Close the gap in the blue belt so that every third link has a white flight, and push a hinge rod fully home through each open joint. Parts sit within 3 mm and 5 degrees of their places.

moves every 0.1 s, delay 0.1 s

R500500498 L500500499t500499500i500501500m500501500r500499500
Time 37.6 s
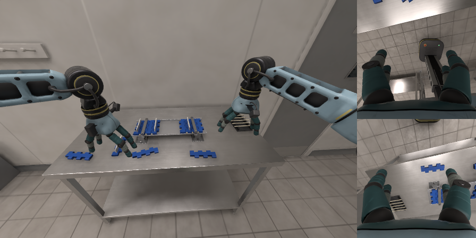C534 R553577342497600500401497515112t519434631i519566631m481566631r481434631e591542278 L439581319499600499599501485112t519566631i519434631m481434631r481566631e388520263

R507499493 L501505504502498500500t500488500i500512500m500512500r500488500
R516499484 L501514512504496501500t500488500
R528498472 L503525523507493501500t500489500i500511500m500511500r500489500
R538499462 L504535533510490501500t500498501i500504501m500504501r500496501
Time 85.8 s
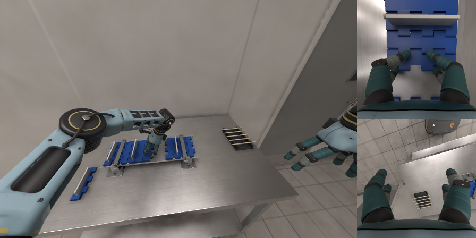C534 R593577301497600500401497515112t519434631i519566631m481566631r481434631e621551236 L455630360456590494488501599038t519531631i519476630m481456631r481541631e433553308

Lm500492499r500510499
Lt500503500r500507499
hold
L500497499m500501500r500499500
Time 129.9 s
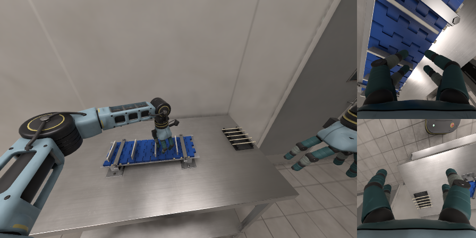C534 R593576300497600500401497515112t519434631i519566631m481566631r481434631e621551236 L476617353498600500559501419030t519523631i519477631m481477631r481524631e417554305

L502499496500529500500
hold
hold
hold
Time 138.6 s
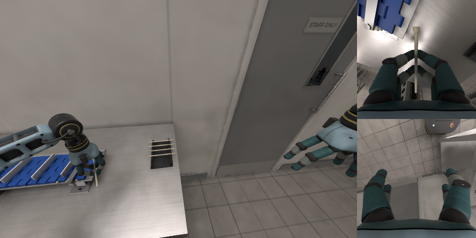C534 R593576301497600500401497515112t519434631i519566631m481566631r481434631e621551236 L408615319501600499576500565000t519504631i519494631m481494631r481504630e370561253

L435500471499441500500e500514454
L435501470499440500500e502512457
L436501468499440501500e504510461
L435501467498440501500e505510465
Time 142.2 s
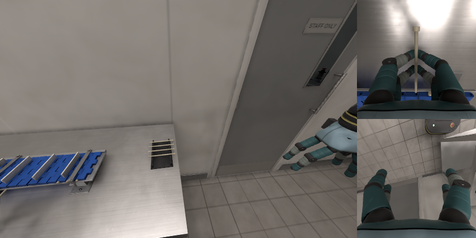C534 R594577301497600500401497515112t519434631i519566631m481566631r481434631e622552237 L321636289501600501401501489000t519504631i519494631m481494631r481504630e371571231

L500500505
L499499504
L499499503
L500499503
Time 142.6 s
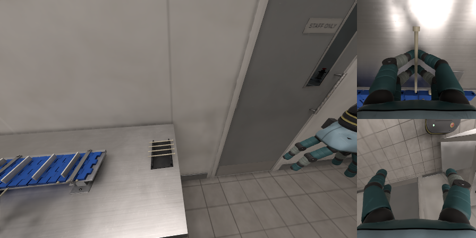C534 R594577301497600500401497515112t519434631i519566631m481566631r481434631e622552236 L320636290501600501401502489000t519504631i519494631m481494631r481504630e370571233

L500499504
L500499505
L500499506
hold
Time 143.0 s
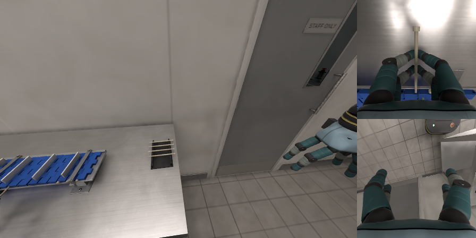C534 R594577301497600500401497515112t519434631i519566631m481566631r481434631e622552236 L320636292501600501401501489000t519504631i519494631m481494631r481504630e370570235

hold
hold
hold
hold
hold
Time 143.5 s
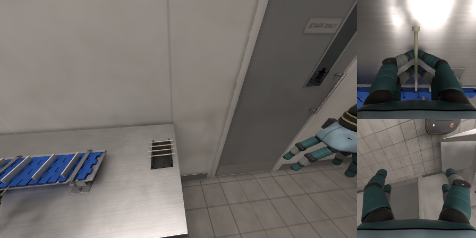C534 R594577301497600500401497515112t519434631i519566631m481566631r481434631e622552236 L320636293501600501401501489000t519504631i519494631m481494631r481504630e370570236

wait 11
L500499503
L500499507
L499499510
L499499511
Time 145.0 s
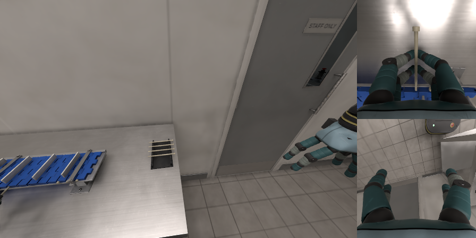C534 R594577301497600500401497515112t519434631i519566631m481566631r481434631e622552237 L320636294501600501401501489000t519504631i519494631m481494631r481504630e370570237

L499499511
L500499510
L500499507
hold
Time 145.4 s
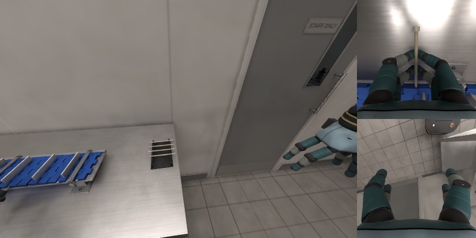C534 R593577301497600500401497515112t519434631i519566631m481566631r481434631e622552236 L319636298502600501401502489000t519504631i519494631m481494631r481504630e370568242

hold
hold
hold
Lt500498499i500505498m500503499r500497499
Lt500504500i500498499m500496500r500504500
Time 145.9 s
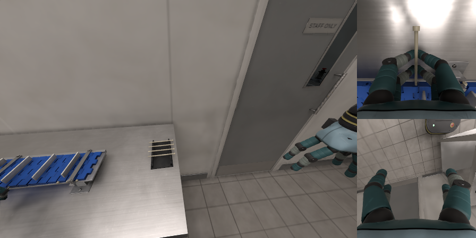C534 R593577301497600500401497515112t519434631i519566631m481566631r481434631e622552236 L319636299501600501401501489000t519504631i519494631m481494631r481504630e370568243

Lt500512500i500490500m500489500r500512500
Lt500513500i500488500m500487500r500514500
hold
Li500494500m500495500
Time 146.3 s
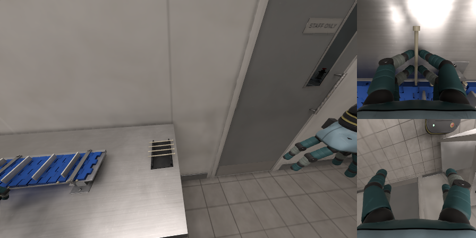C534 R593577301497600500401497515112t519434631i519566631m481566631r481434631e622552236 L319636299501600501401501489011t519514631i519487631m481486631r481513631e370568243

hold
hold
L501500491
L502499477e501510477
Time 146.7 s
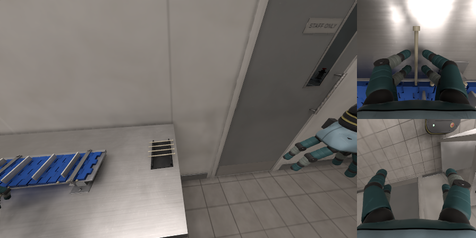C534 R593577301497600500401497515112t519434631i519566631m481566631r481434631e622552236 L319636299501600501401501489021t519519631i519481631m481481631r481519631e370568243

L503499461e503514461
L505499448e507515449
L506498442e510512448
L508497444e512508451
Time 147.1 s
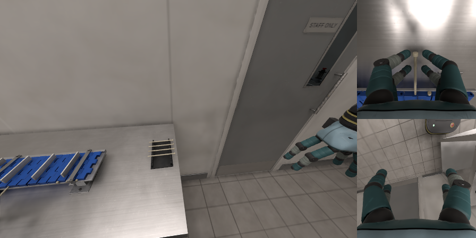C534 R594576301497600500401497515112t519434631i519566631m481566631r481434631e622551236 L320636287501600502401501489021t519519631i519481631m481481631r481519631e371571232

L513494459e512505461
L519491478
L518489500
L512492518
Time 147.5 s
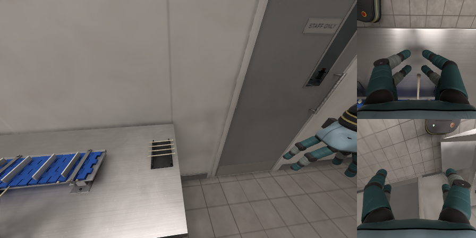C534 R593577301497600500401497515112t519434631i519566631m481566631r481434631e622552237 L324634275501600502401501489021t519519631i519481631m481481631r481519631e375574217

L504496533
L499498543e488495537
L496498548e488494544
L495499549e490492547
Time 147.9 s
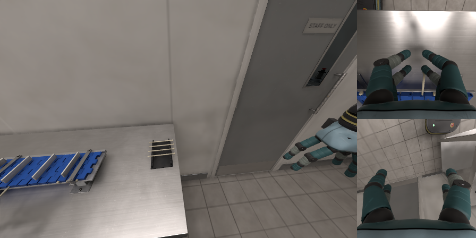C534 R594577301497600500401497515112t519434631i519566631m481566631r481434631e622551237 L326632286501600501401502489021t519519631i519481631m481481631r481519631e372572223

L495499546e493490546
L496500540
L497500532
L498500524
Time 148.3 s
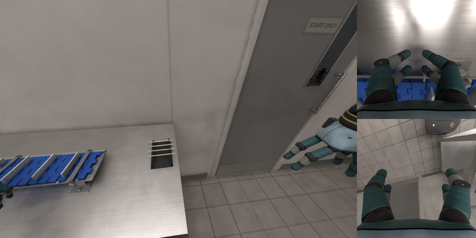C534 R593577301497600500401497515112t519434631i519566631m481566631r481434631e622551236 L324633301502600501401502489021t519519631i519481631m481481631r481519631e370569238

L499499516
L500498509
hold
hold
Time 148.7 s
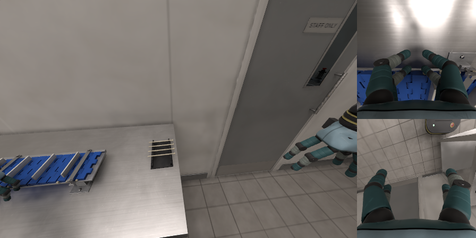C534 R593577301497600500401497515112t519434631i519566631m481566631r481434631e622552236 L324633306501600501401502489021t519519631i519481631m481481631r481519631e370566246

hold
L500499500500500500500r500501501
hold
hold
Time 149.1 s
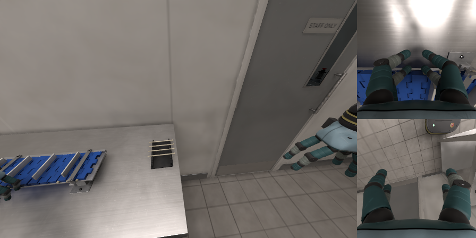C534 R594577301497600500401497515112t519434631i519566631m481566631r481434631e622551237 L324633307501600501401501489021t519519631i519481631m481481631r481519631e370566246

L503493491t500496500i500505500m500504500r500496500
L506486484500502500500t500496499i500505499m500505499r500495499
L513479485500509500500t500495498i500506498m500506498r500493498
L522475493500517500500t500496498i500506498m500505498r500494498
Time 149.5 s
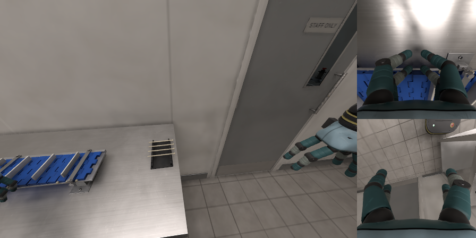C534 R594577301497600500401497515112t519434631i519566631m481566631r481434631e622551236 L325630303501600501400501490014t519515631i519485631m481485630r481515631e370567243

L535471504500527500500t500501501i500499501m500498501r500501501e501505486
L545469513500534500500t500499500i500502500m500502500r500498499e501504491
L551474519500540500500i500502499r500497499e500502497
L552481521500545500500t500500501i500499501m500499501r500502501e499499503
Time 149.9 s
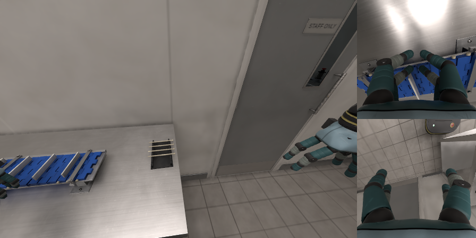C534 R593577301497600500401497515112t519434631i519566631m481566631r481434631e622552237 L336621306501600501402501521010t519514630i519487630m481487630r481512630e370569237

L553489521499551499500e500498505
L556493520499556499500m500498501
L560497522500558499500
L564499523500559499500
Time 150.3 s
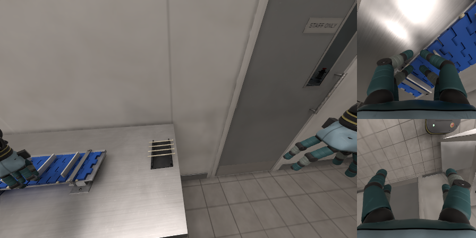C534 R593577301497600500401497515112t519434631i519566631m481566631r481434631e622552236 L354617313501600500430501572012t519514631i519486631m481486631r481514631e370569238

L566500525500559499500
L567500525500559499500
L567499524500559499500
L567499522500559499500
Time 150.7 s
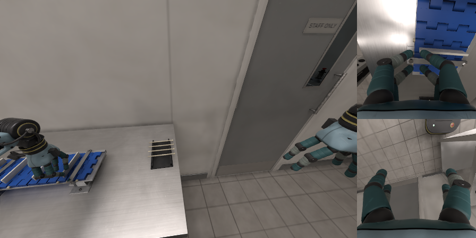C534 R593577301497600500401497515112t519434631i519566631m481566631r481434631e621552236 L375617321500600499491501600012t519514632i519486631m481486631r481515631e369565244

L567499522500559499500
L566499523500559499500
L565499524500559499500
L565500524500559499500
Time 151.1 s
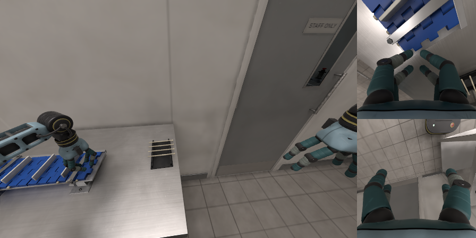C534 R593577301497600500401497515112t519434631i519566631m481566631r481434631e621552236 L394617328499600498548502588012t519514632i519486631m481486631r481515631e371561256

L566500523500559499500e520486547
L567501523500559498500e524485548
L566501524500559499500
L565500524500559499500
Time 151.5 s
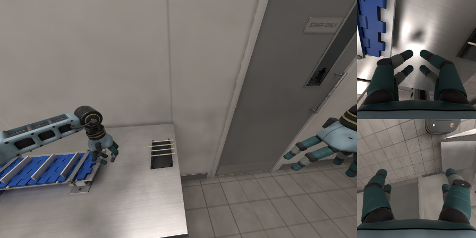C534 R593576301497600500401497515112t519434631i519566631m481566631r481434631e621551236 L419617337499600498596502529012t519514632i519486631m481486631r481515631e377556271

L566500524500559499500
L566500524500559499500
L564501523501559499500
L561502522501559498500e545496537
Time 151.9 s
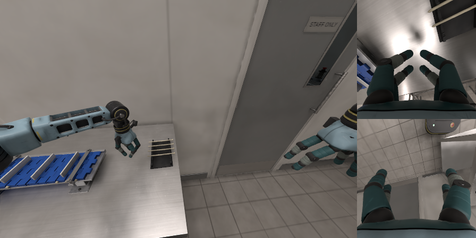C534 R593576301497600500401497515112t519434631i519566631m481566631r481434631e621551236 L440617346497600498593502463012t519514632i519486631m481486631r481515631e389552287

L557505520501555498500
L554509520501550499500
L552518519501545499500
L551526518501541499500
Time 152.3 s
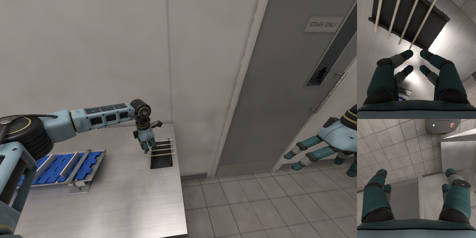C534 R593576301497600500401497515112t519434631i519566631m481566631r481434631e621551236 L459619354498600500554501416012t519514632i519486631m481486631r481515631e403552299

L543530515501534499500
L532530512501527499500
L519529507501517499500
L509527502
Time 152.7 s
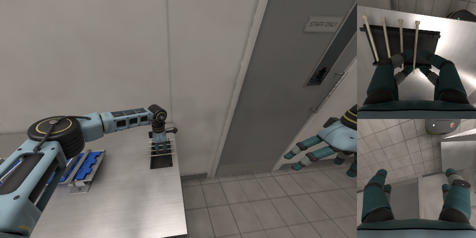C534 R593576300497600500401497515112t519434631i519566631m481566631r481434631e621551236 L472629359498600500518500402012t519514632i519486631m481486631r481515631e418557306

L503519500
hold
L500503499
hold
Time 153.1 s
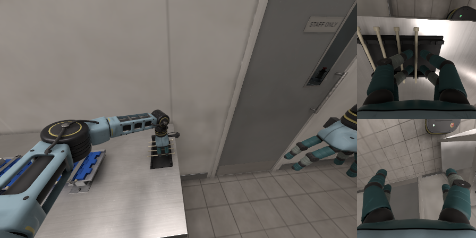C534 R593576300497600500401497515112t519434631i519566631m481566631r481434631e621551236 L474635360499600500514500401012t519514632i519486631m481486631r481515631e421561307

hold
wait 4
L497500499
hold
hold
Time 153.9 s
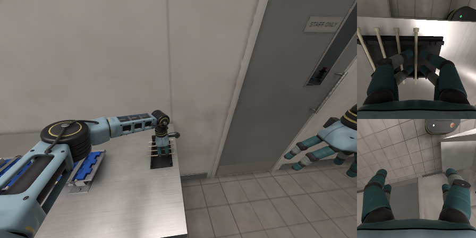C534 R593576300497600500401497515112t519434631i519566631m481566631r481434631e621551236 L474635360499600501514501401012t519514632i519486631m481486631r481515631e421561307

hold
hold
L498505499
L498510500
L498514500500501501500
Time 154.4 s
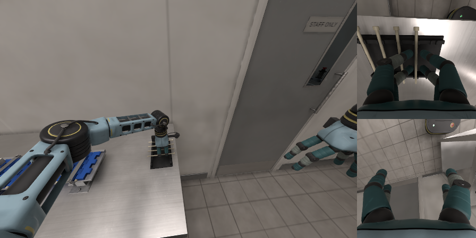C534 R593576300497600500401497515112t519434631i519566631m481566631r481434631e621551236 L474635360499600501514501401012t519514632i519486631m481486631r481515631e421561307

L499514500
L499510499
hold
hold
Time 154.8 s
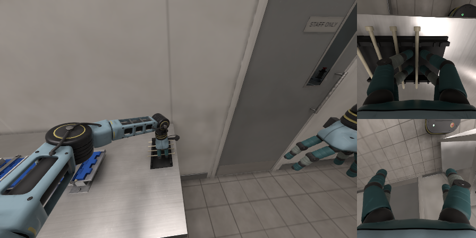C534 R593576300497600500401497515112t519434631i519566631m481566631r481434631e621551236 L473640360498600500513501401012t519514632i519486631m481486631r481515631e422563307

hold
Lt500494500i500505500m500504501r500494500
hold
Lt500494500i500505500m500505500r500494500
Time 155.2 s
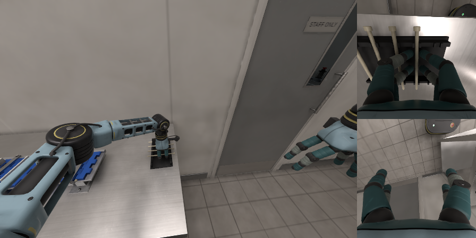C534 R593576300497600500401497515112t519434631i519566631m481566631r481434631e621551236 L473640360498600501513501401010t519513632i519487631m481486631r481514631e422563307

Lt500494500i500506500m500506500r500494500
Li500505500m500506500r500495500
Lt500498499i500502499m500503499r500497499
L499498499t500495497i500507497m500507497r500493497
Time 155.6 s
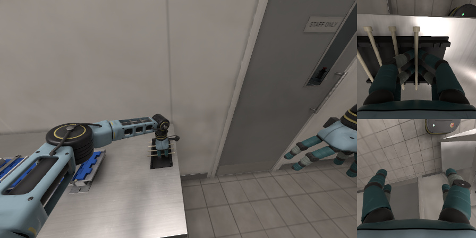C534 R593576300497600500401497515112t519434631i519566631m481566631r481434631e621551236 L473640360498600501513501401000t519506632i519493632m481493632r481507632e422563307

L499488499
L498476498500499500500t500495498i500507497m500507497r500493497
L492466495500493500500
L484462490500485500500m500505498
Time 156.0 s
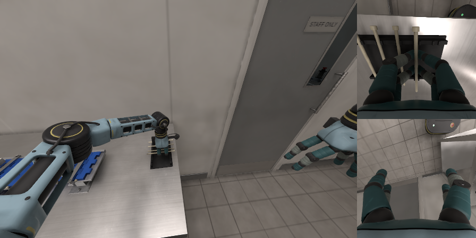C534 R593576300497600500401497515112t519434631i519566631m481566631r481434631e621551236 L473636360498600501514501401000t519504630i519494631m481495631r481504631e421562307

L473458484500475500500i500506498
L463455479500469500500e460475483
L455460475500464500500
L451469473499460500500
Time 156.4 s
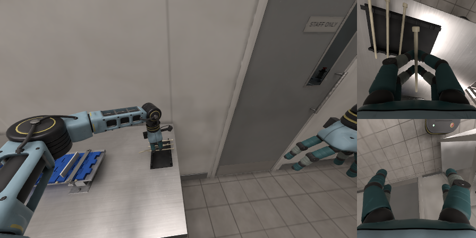C534 R593576300497600500401497515112t519434631i519566631m481566631r481434631e621551236 L466624356498600501536502407000t519504631i519494631m481495631r481504631e411555303

L450481471499453500500
L449490471499447500500
L446496469499442500500
L443499467499440500500
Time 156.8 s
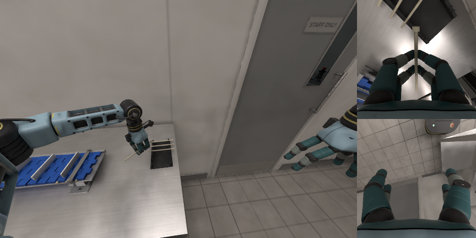C534 R593576301497600500401497515112t519434631i519566631m481566631r481434631e621551236 L448615345498600500582502443000t519504631i519495631m481495631r481504631e395551293

L441500466499439500500
L440499466499440500500
L440499466499440500500
L440499465499440500500
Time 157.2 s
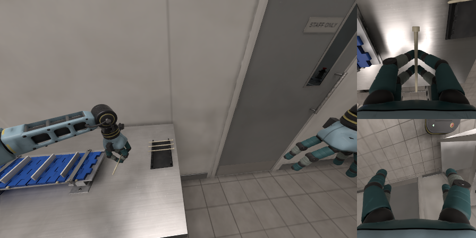C534 R593576301497600500401497515112t519434631i519566631m481566631r481434631e621551236 L431615336499600500600501500000t519504631i519495631m481495631r481504631e381554278

L440501465498439501500
L439502466498439501500
L439501466499439501500
L439500466499440501500e491520446
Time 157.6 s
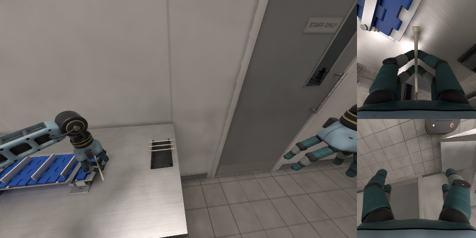C534 R593576301497600500401497515112t519434631i519566631m481566631r481434631e621551236 L409615323501600499570500571000t519504631i519495631m481495631r481504631e372560259

L439500466499440501500e495522449
L439501465499440500500e499522452
L440501465499439500500e502519455
L439501464499439501500e505517458
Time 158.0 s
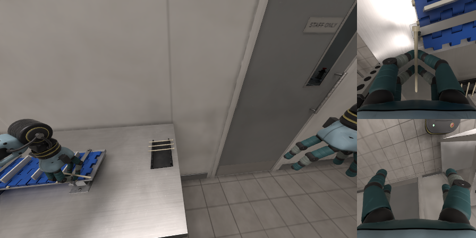C534 R593576301497600500401497515112t519434631i519566631m481566631r481434631e621551236 L389615313502600499508500600000t519504631i519495631m481495631r481504631e369567241

L439500464498439501500e506513463
L439500464498440501500e506504467
L442501466499440501500
L446503468499440501500
